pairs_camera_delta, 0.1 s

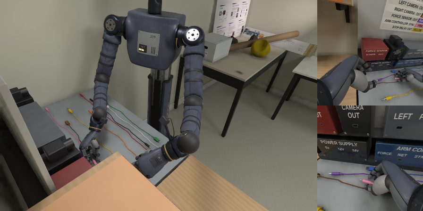R -310 261 911, 31 94 13, -79 33 -52, 7, tips 15 31 125, 15 63 126, 6 43 75, -10 40 67, -21 39 60. L -91 207 696, -59 28 76, 63 -43 65, 17, tips 15 -24 125, 15 -69 125, 6 -43 74, -10 -40 66, -21 -39 60. Base. Camera 786, 6 -81 -59

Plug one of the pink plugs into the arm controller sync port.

R: position x=-1 y=+3 z=+2 grip=+1 thumb thumb_x=+0 thumb_y=+0 thumb_z=+0 index index_x=+0 index_y=+0 index_z=+0 middle middle_x=+0 middle_y=+0 middle_z=+0 ring ring_x=+0 ring_y=+1 ring_z=-1 little little_x=+0 little_y=+0 little_z=+1 | L: position x=+0 y=+0 z=+0 grip=-1 thumb thumb_x=+0 thumb_y=+0 thumb_z=+0 index index_x=+0 index_y=+0 index_z=+0 middle middle_x=+0 middle_y=+0 middle_z=+0 ring ring_x=+0 ring_y=+0 ring_z=-1 little little_x=+1 little_y=+1 little_z=+0 | base forward=+0 left=+0 turn_left=+0.0
